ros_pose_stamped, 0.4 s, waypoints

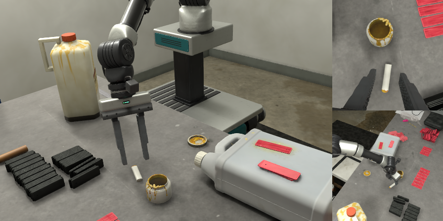R 396 -633 60, 28 -12 -95, -40 -92 0, 48. Camera 1020 -1039 576, -68 57 -46, 67 74 -6
pose: {position: {x: 0.3959, y: -0.6328, z: 0.0600}, orientation: {x: 0.967, y: -0.203, z: 0.151, w: 0.031}}
gripper: {position: 0.0475}

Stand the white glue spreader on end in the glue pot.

pose: {position: {x: 0.3976, y: -0.6351, z: 0.0361}, orientation: {x: 0.967, y: -0.203, z: 0.151, w: 0.032}}
gripper: {position: 0.0405}
